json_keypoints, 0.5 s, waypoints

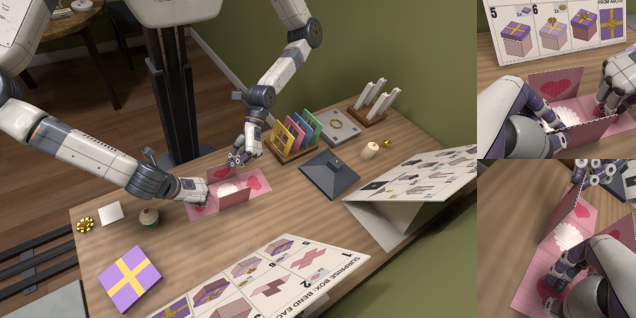R 463 -149 17, 0 0 -100, 14 99 0, 9, tips 15 35 124, 24 59 125, 6 59 125, -10 40 66, -21 39 59. L 433 -8 83, -7 -63 -77, -99 10 0, 0, tips 15 -41 124, 17 -53 125, 7 -44 72, -10 -40 64, -21 -39 58. Camera 796 -249 687, -48 36 -80, 50 86 8
{"right": {"points": [462.7, -149.8, 136.7, 460.9, -163.6, 16.6, 464.9, -134.9, 16.7], "thumb": [15.0, 34.9, 124.3], "index": [23.9, 59.1, 125.2], "middle": [6.0, 58.6, 125.2], "ring": [-9.6, 40.3, 66.1], "little": [-21.2, 39.2, 59.4]}, "left": {"points": [441.5, 67.4, 175.9, 423.1, -7.4, 83.3, 443.0, -9.5, 83.2], "thumb": [15.3, -40.8, 124.0], "index": [16.7, -52.8, 125.4], "middle": [6.6, -43.7, 71.9], "ring": [-10.1, -40.2, 64.2], "little": [-21.0, -39.3, 58.0]}}

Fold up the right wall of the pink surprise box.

{"right": {"points": [459.5, -162.3, 151.8, 458.7, -173.2, 31.1, 462.2, -140.0, 32.7], "thumb": [14.7, 31.6, 124.3], "index": [24.1, 58.9, 125.8], "middle": [6.1, 58.7, 125.8], "ring": [-9.6, 40.3, 66.2], "little": [-20.9, 39.2, 59.4]}, "left": {"points": [442.7, 67.4, 175.6, 424.3, -7.4, 83.0, 444.2, -9.5, 82.9], "thumb": [16.3, -54.9, 118.4], "index": [18.9, -39.1, 119.7], "middle": [6.6, -43.7, 66.0], "ring": [-9.9, -40.6, 58.5], "little": [-20.7, -39.4, 53.5]}}
